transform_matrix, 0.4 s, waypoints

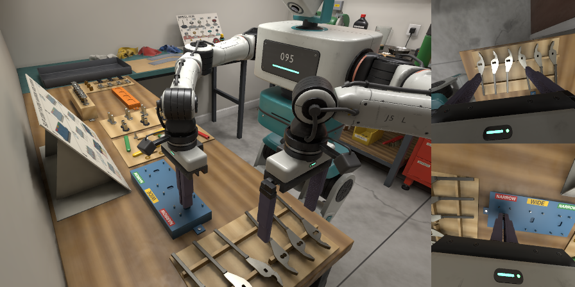R 540 74 55, 0 0 -100, 0 -100 0, 4. L 420 288 108, -1 0 -100, 100 0 -1, 128. Base. Camera 763 508 521, -50 -69 -53, -81 58 1
right matrix: 1.000 -0.003 0.003 0.540 -0.003 -1.000 -0.001 0.074 0.003 0.001 -1.000 0.055; gripper: 0.004
left matrix: 0.005 1.000 -0.006 0.420 1.000 -0.005 0.002 0.288 0.002 -0.006 -1.000 0.108; gripper: 0.128
base: 0.000 0.000 0.000

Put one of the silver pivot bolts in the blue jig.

right matrix: 1.000 -0.002 0.000 0.540 -0.002 -1.000 -0.001 0.072 0.000 0.001 -1.000 0.054; gripper: 0.000
left matrix: 0.005 1.000 -0.007 0.420 1.000 -0.005 0.002 0.288 0.002 -0.007 -1.000 0.108
